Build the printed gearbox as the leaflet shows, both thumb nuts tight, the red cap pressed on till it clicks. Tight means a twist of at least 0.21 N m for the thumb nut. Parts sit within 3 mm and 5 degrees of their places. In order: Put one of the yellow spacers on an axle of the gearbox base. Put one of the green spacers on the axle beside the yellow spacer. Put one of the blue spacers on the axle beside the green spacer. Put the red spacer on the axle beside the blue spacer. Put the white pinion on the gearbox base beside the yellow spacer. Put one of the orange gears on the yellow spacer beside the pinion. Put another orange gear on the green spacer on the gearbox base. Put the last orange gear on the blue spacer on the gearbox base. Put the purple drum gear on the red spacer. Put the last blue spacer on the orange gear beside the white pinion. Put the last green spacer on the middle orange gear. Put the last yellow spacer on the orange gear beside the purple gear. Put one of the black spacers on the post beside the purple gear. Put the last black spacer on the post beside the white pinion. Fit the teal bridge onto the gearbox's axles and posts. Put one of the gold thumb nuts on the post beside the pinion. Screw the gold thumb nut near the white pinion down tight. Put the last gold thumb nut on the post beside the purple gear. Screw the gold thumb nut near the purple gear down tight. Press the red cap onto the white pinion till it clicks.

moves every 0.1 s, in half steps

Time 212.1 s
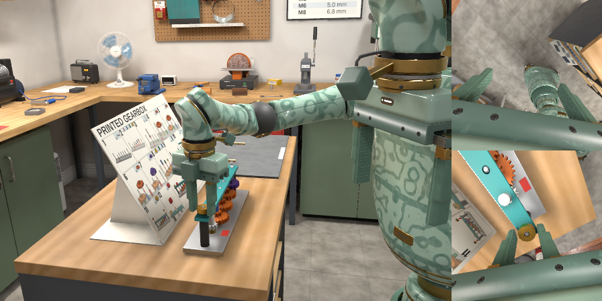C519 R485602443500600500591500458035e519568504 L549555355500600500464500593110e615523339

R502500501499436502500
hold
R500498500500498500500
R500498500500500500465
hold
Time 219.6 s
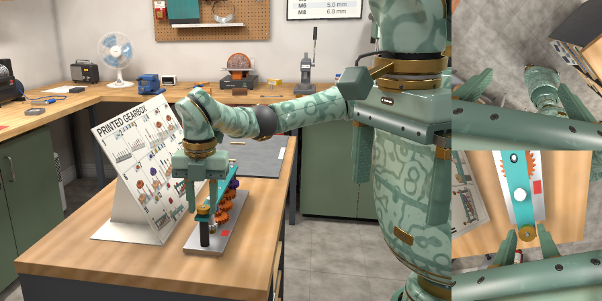C519 R485602444500600500599500486035e520569503 L549555355500600500464500593110e615523339

hold
hold
hold
hold
hold
hold
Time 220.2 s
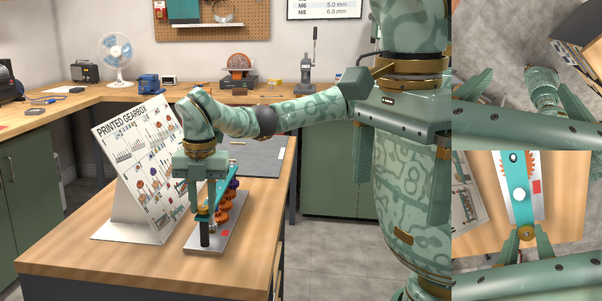C519 R486602443501600500599499486026e520569503 L549555355500600500464500593110e615523339

R499500502501508503500
R499500502502546501500
R499500502502588501500
R499500502500608500500
R501500503500610500500
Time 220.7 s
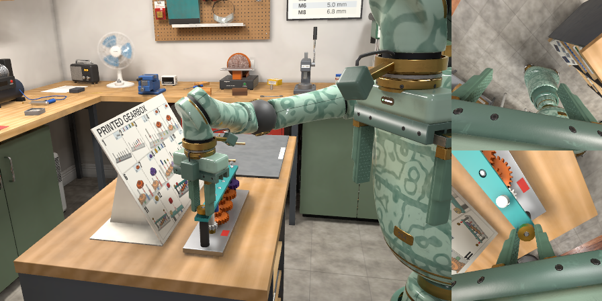C519 R486602443500600500577500436026e519565505 L549555356500600500464500593110e615523339

R502500501502610501500
R502500501500610500500
R502500501500610500500
R502500501500610500500
R503500499500610500500
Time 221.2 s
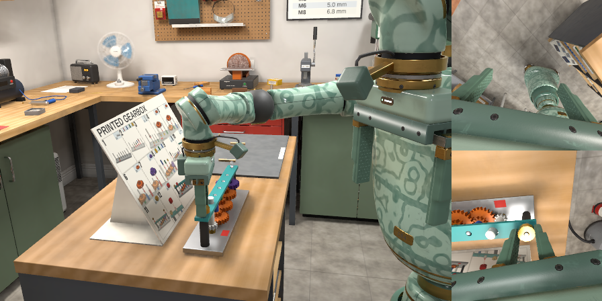C519 R486602444500600500483500401026e518559507 L549555356500600500464500593110e615523339

R501500498500610500500
R501500498500610500500
R501500498500610500500
R501500498500610500500
R502500496500610500500
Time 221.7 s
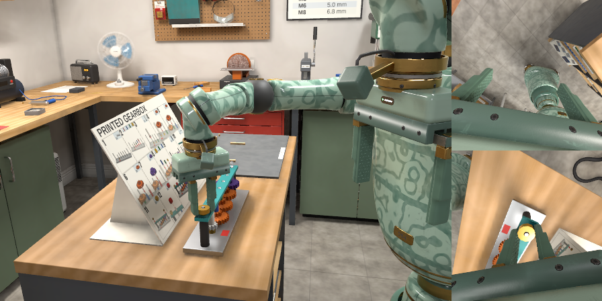C519 R486602444500600500406500465026e518552509 L549555356500600500464500593110e615523339

R502500496500608500500
R500498496500610500500
R499498497500610500500
R499498497498610499500
R497498496498610499500
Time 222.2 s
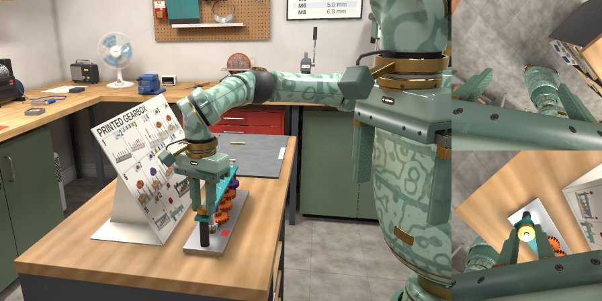C519 R486602444500600500423500563026e518546508 L549555356500600500464500593110e615523339

R497498496499608502500
R497500496499610502500
R497498496499610502500
R496498498499610502500
R496498498499610502500
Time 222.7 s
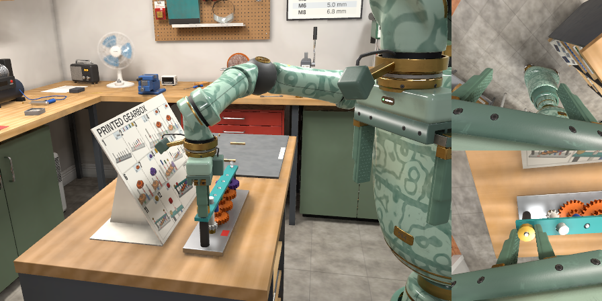C519 R486602443500600500515500599026e519539507 L549555356500600500464500593110e615523339

R496498498500610500500
R496498500502610501500e510470485
R496498500502610501500
R497498501501602503500
R497498501501564503500
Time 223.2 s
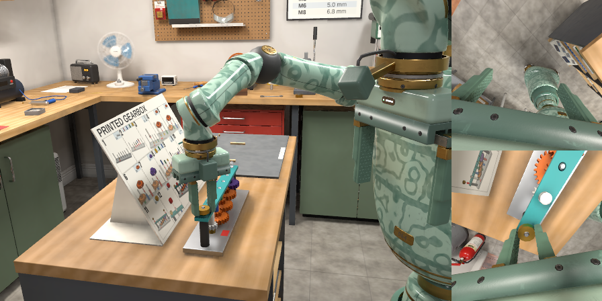C519 R486602443500600500592500539026e521532505 L549555355500600500464500593110e615523339

hold
hold
hold
R497498501500452500515
R497498501500406500509
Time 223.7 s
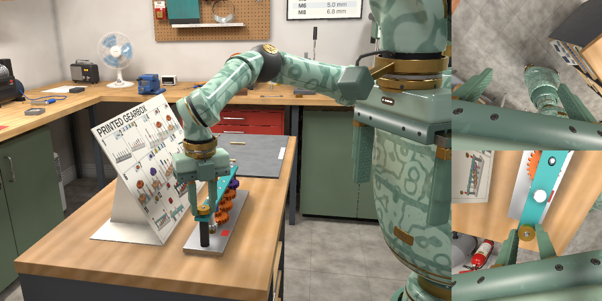C519 R485602443500600500591500542041e521533505 L549555355500600500464500593110e615523339

R499498502499390502500e492518510
R502498501499390502500
R503498499502390501500
R502500501502390501500
R500500500500390500500
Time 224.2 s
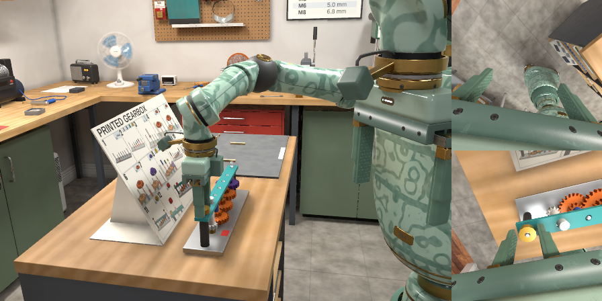C519 R485602443500600500510500600035e519539507 L549555355500600500464500593110e615523339

R502500501500390500500
R502500501500390500500
R502500501500390500500
R500500500500390500500
R501500498500390500500
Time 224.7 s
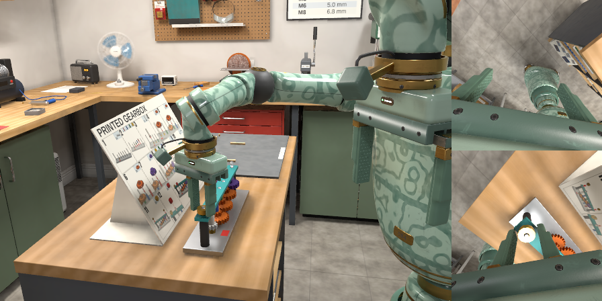C519 R485602443500600500425500567035e518547508 L549555355500600500464500593110e615523339

R503500499500390500500
R502500501500390500500
R500500500500390500500
R500500500499390502500
R502500501499390502500
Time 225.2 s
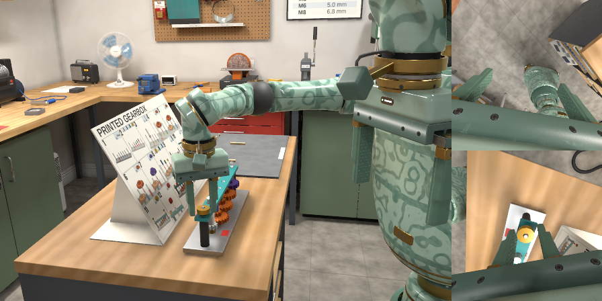C519 R486602443501600500409500459035e518554508 L549555355500600500464500593110e615523339

R502498501502390501500
R502498501502390501500
R502500501500390500500
R502500501500390500500
R500498500500392500500
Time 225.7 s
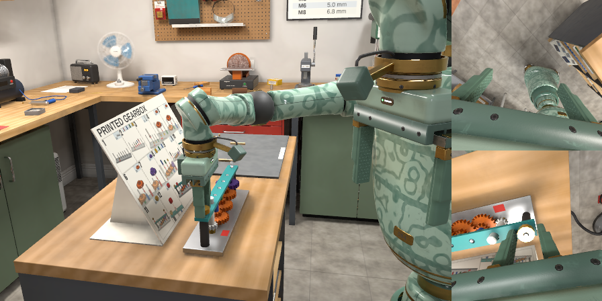C519 R486602443500600500489500401035e518561506 L549555355500600500464500593110e615523339

R500500500500392500500
R502500501500390500500
R502498501500390500500
R500500500500390500500
R500500500499390502500
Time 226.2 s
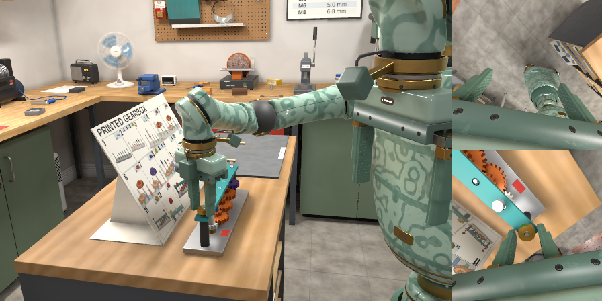C519 R485602444500600501580500440035e519567504 L549555356500600500464500593110e615523339

R502500501500398500500
R502498501500436500500
hold
R502500501
R502500501500500500465
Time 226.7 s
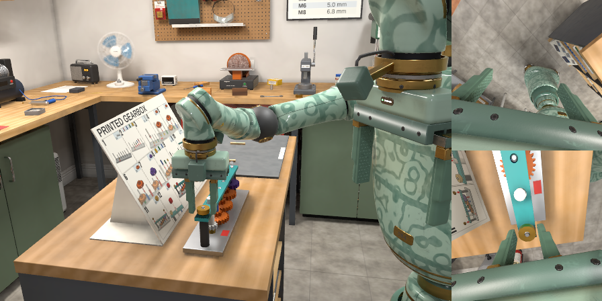C519 R485602444500600500599500486035e520570503 L549555355500600500464500593110e615523339

hold
hold
hold
hold
hold
R499498502500508500500
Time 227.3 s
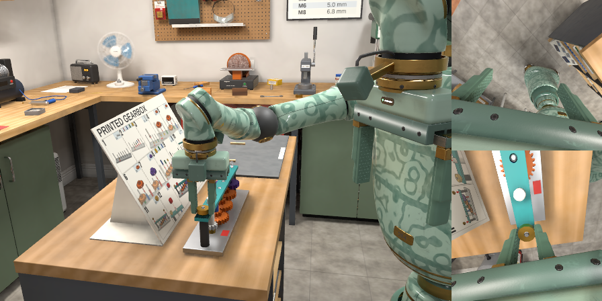C519 R486602444500600500599500486026e520570503 L549555355500600500464500593110e615523339

R499498502500544500500
R501498503500582500500
R502498501500600500500
R502498501500604500500
R500498500500604500500
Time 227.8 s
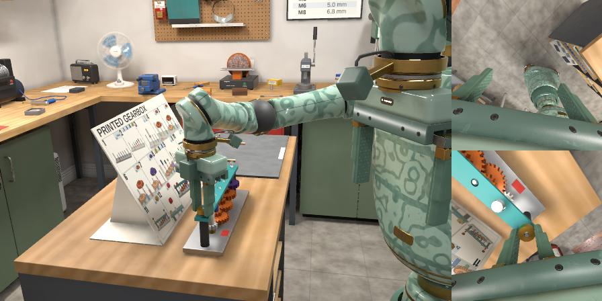C519 R486602444500600500566500425026e519565505 L549555356500600500464500593110e615523339

R500498500500604500500
R500498500500604500500
R500498500500604500500
R500498500500604500500
R500498500500604500500
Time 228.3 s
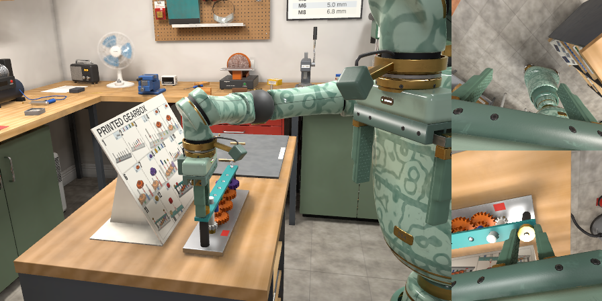C519 R486602444500600500473500404026e518559507 L549555356500600500464500593110e615523339

R500498500500602500500
R501498498500602500500
R501498498500602500500
R501498498500604500500
R501498498500604500500
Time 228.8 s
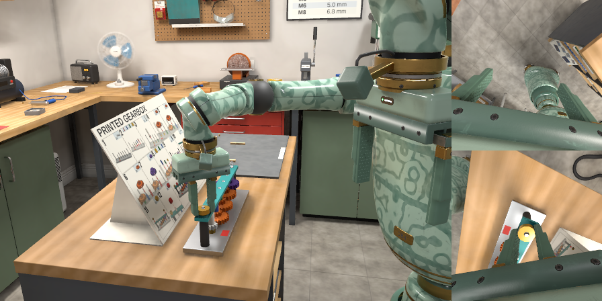C519 R486602444500600500405500468026e518553508 L549555356500600500464500593110e615523339

R499498497500602500500
R499498497500602500500
R499498497500604500500
R499498497500604500500
R499498497499604502500
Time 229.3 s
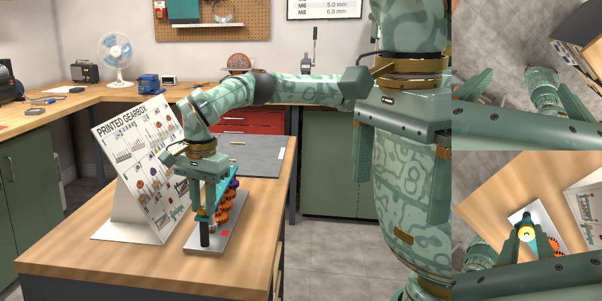C519 R486603444500600500420500560026e518547508 L549555356500600500464500593110e615523339

R497498496499604502500
R498498499500598500500
R500498500500562500500
R502498501500522500500
hold
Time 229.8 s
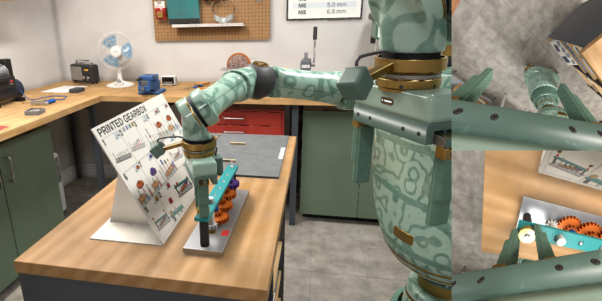C519 R485603443500600500474500597025e519543507 L549555355500600500464500593110e615523339

hold
hold
hold
R504496500
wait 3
R506496501500532500500
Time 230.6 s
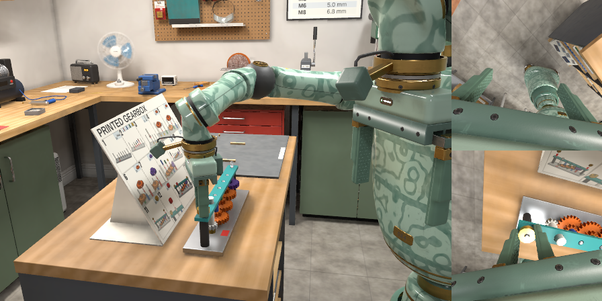C519 R485603443500600500477500597025e519543508 L549555355500600500464500593110e615523339

R506496501500564500500e504478500
R504496500500576500500
R502494501500580500500
R500496500499582502500
R500496500499576502500
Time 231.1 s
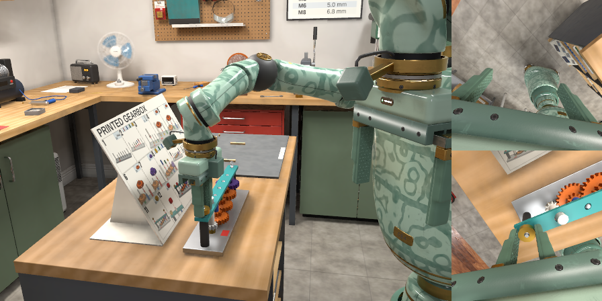C519 R486602444500600500545500589027e520537507 L549555355500600500464500593110e615523339

R502496501500548500500
R502496501500518500500
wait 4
R499494502
hold
hold
R499494502500498500515
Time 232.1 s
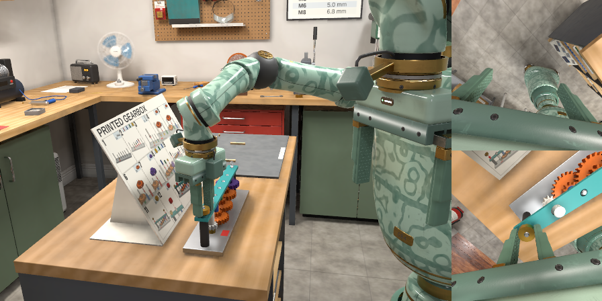C519 R486602444500600500558500582025e520536506 L549555355500600500464500593110e615523339

R499494502500498500512
hold
hold
R503488504
R503466511
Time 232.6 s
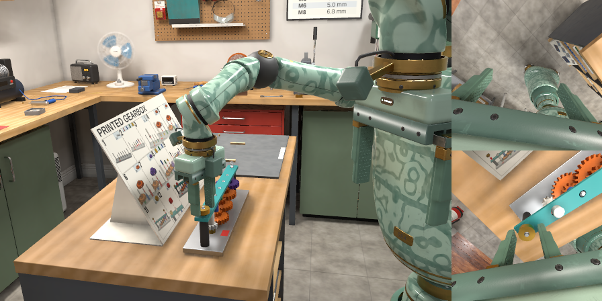C519 R485601444500600500557500582037e520535507 L549555355500600500464500593110e615523339

R508456536500494500513
R515468572500488500500e504468575
R519484599500484500500
R520494609500482500500
R520498609501482498500
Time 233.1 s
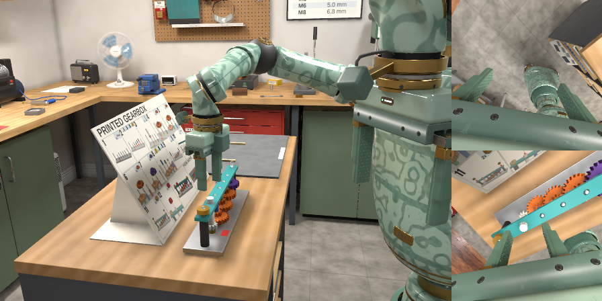C519 R489594463499600499548501588050e521529528 L549555356500600500464500593110e615523339

R523500608501482498500
R524500606501482498500
R525500609501482498500
R524498611501482498500
R525498609501482498500
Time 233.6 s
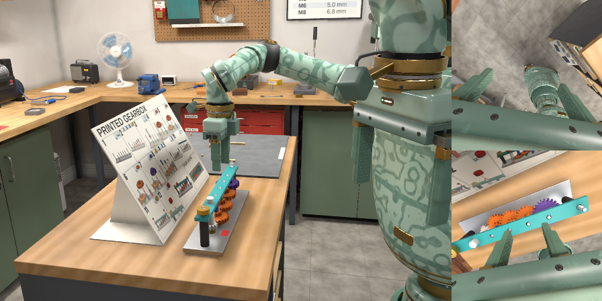C519 R495594492499600499532501595050e530533556 L549555356500600500464500593110e615523339

R524498606503482499500
R524500606503482499500
R523498608501482498500
R523496608501482498500
R523496608503482499500
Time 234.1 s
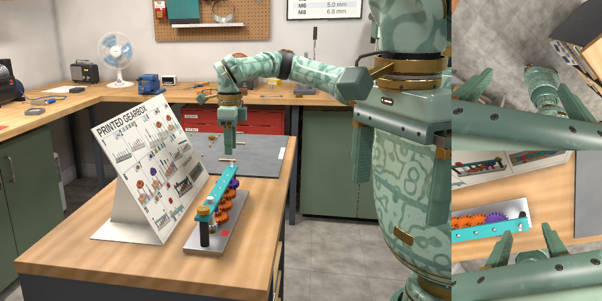C519 R501593521499600499516501599050e546542579 L549555356500600500464500593110e615523339

R520498609503484499500
R518500608503484499500
R519502611503482499500
R519500611501482498500
R521500612501482498500
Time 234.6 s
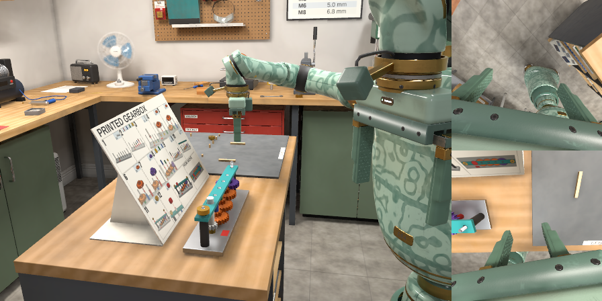C519 R505593548499600499501501600050e564556591 L549555356500600500464500593110e615523339

R521500612503482499500e552544517
R518502613503482499500
R519502611503482499500
R523502608503482499500e546508512
R526498607503482499500e544498511
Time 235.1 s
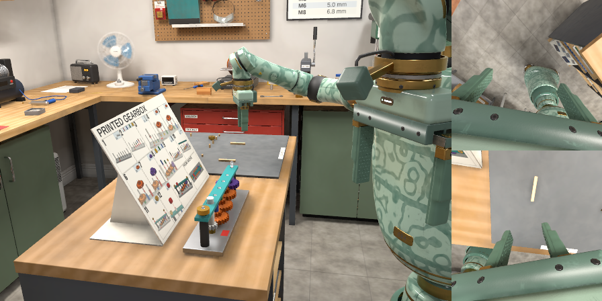C519 R511593580499600499482501598050e577564595 L549555356500600500464500593110e615523339

R525494609503484499500e536492508
R522496610503484499500e528490506
R522498610503482499500e522488505
R523498608503482499500e511486504
R523498608502482501500e503490504
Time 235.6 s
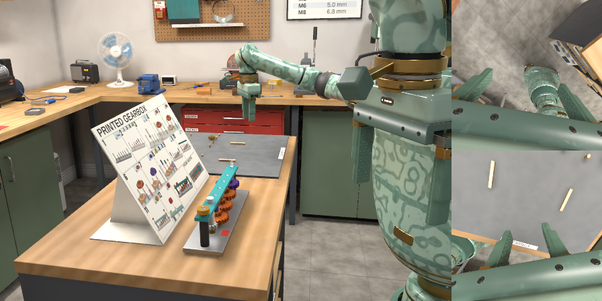C519 R517592609500600499466501594050e584561597 L549555356500600500464500593110e615523339

R522498594502484501500e497494501
R516498570503490499500e490492501
R508498543503494499500e491492500
R503498520e496496500
Re500500500
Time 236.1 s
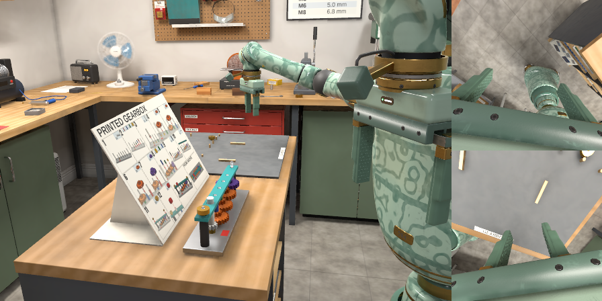C519 R520592625500600499458501591050e582560597 L549555356500600500464500593110e615523339

hold
hold
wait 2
R500500500
R498502499
hold
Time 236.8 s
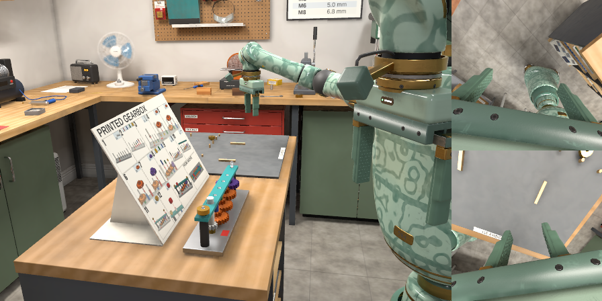C519 R520592625500600500458500591050e582560597 L549555356500600500464500593110e615523339

hold
R502498501
hold
B500495502
B501485506
B501475511
B502466514
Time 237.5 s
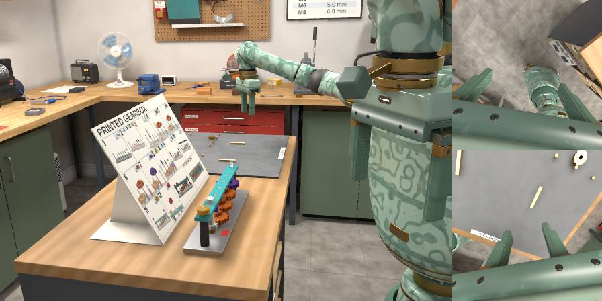C519 R515592628500600500456500590050e578560601 L549555359500600500463500593110e615523344

B503459517
B503455519
B503452520
B503452519
B502454518
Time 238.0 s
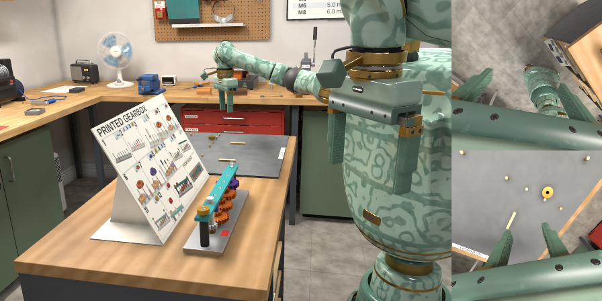C519 R495592640500600500451500587050e558560619 L546555374500600500457500590110e614523365

B502459517
B502467514
B501476510
B501486506
hold
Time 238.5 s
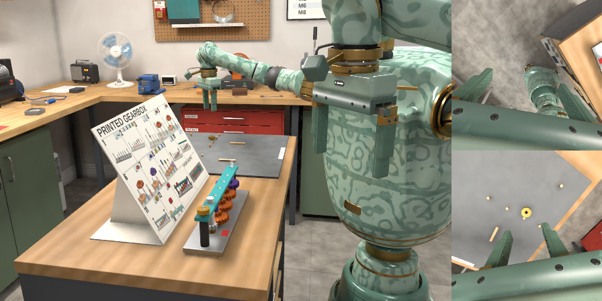C519 R479592650500600500446500584050e545560629 L543555387500600500452500588110e612523378

hold
hold
hold
hold
hold
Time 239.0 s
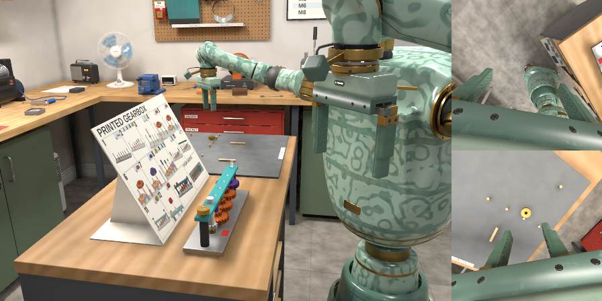C519 R479592650500600500446500584050e545560630 L543555386500600500452500588110e612523378

hold
R505512498
R507530499
R506554501
R504574500
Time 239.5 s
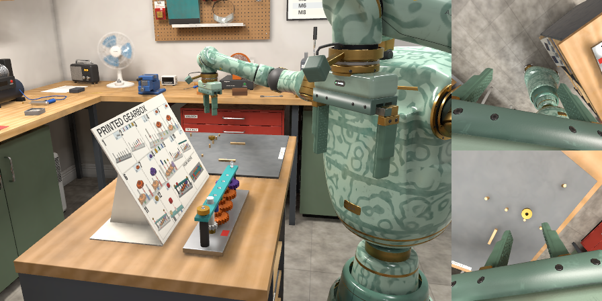C519 R480599650500600500446500584050e547562630 L544555386500600500452500588110e612523378

R503580499e514534499
R502574501
R500556500
R502538501501502503500
R503518499
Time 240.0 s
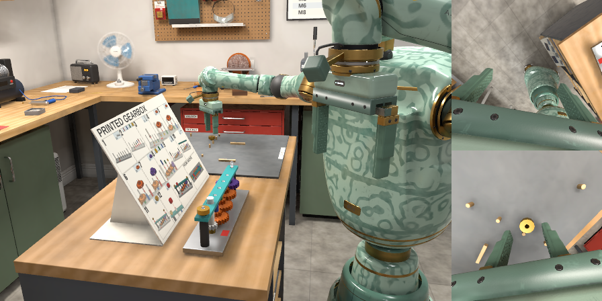C519 R480616650500600500447500585050e550568630 L544555386500600500452500588110e612523378

hold
hold
hold
R499510502500498500500
R499522502499496497500
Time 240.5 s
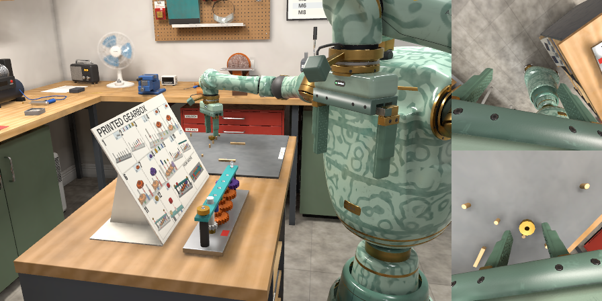C519 R480619650500600500446500584050e550568630 L544555386500600500452500588110e612523378

R497524501
R500520500
R500512500
R500506500
hold
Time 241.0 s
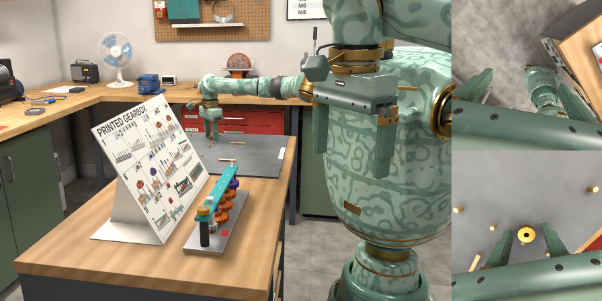C519 R480623650501600500446500584050e549569630 L544555386500600500452500588110e612523378

hold
R503500499500500500460
R503500499500500500460
R500500500500500500460
R500498500500500500490
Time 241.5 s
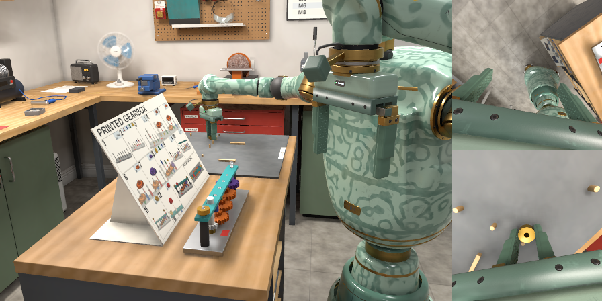C519 R480623649501600500446500584026e549569630 L544555386500600500452500588110e612523378

R500498500500500500490
R502492501500500500490
R500484500e501504498
R501472498
R500466500
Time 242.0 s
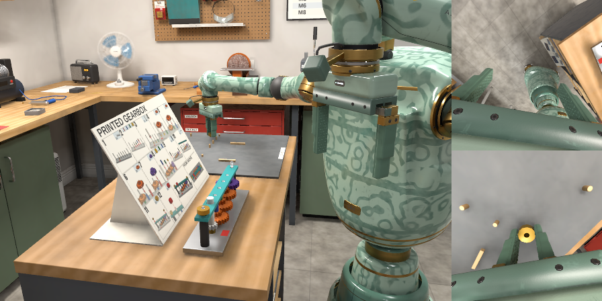C519 R480619649500600500446500584026e549569630 L544555386500600500452500588110e612523378

R502476501500500500500
hold
hold
hold
R502472496
R502444492500498500500
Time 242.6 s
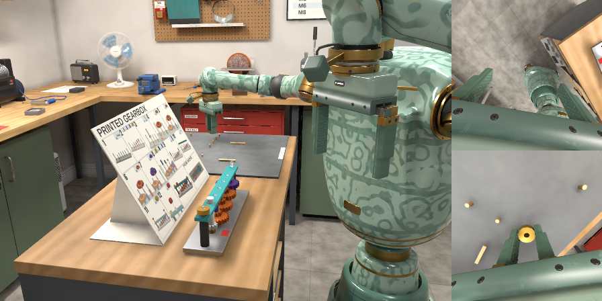C519 R480614649500600500446500584026e549567630 L543555386500600500452500588110e612523378

R506426476500492500500
R511420456500484500500e509482505
R512432432500476500500e511484506
R513452409499472497500e509486505
R515470397499468497500e509490505
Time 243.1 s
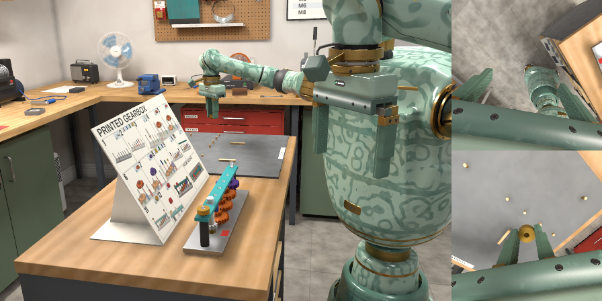C519 R482597635499600501433499574026e552563631 L544555386500600500452500588110e612523378

R518484391498466499500e507494504
R518494391498466499500
R516498391496466498500
R516498391496466498500e483494498
R518498391498466499500e480496496
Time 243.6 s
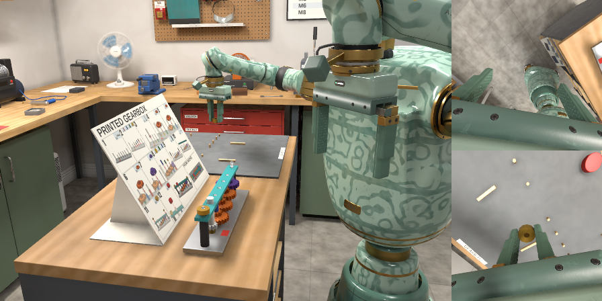C519 R487594606500600500413500549026e551561631 L544555386500600500452500588110e612523378

R520500392498464499500e469496494
R520500392498464499500
R517500393498466499500
R518500391498466499500
R518498391498466499500
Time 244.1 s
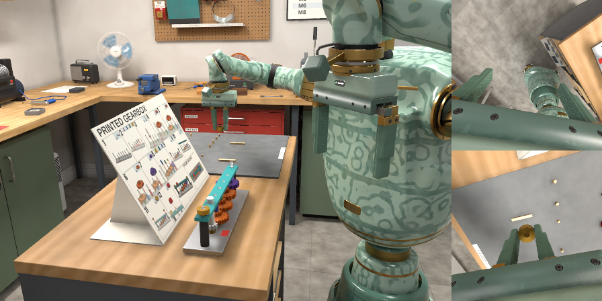C519 R492594577500600501402500519026e540557628 L544555386500600500452500588110e612523378

R518496391498464499500
R518496391498464499500
R519498390498466499500
R517500389498466499500
R515500390497466501500e416472429
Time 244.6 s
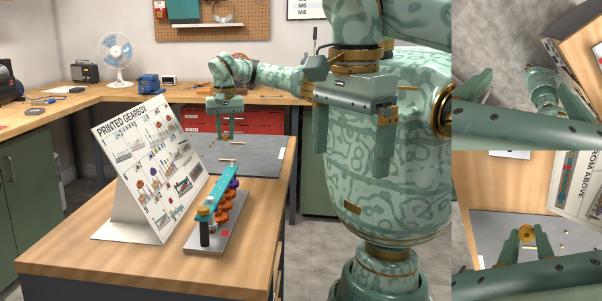C519 R497594547500600501401500486026e518551615 L544555386500600500452500588110e612523378

R516500391497466501500e422470421
R517498393497466501500
R518500396498466499500
R518504400498468499500
R514510428497478501500
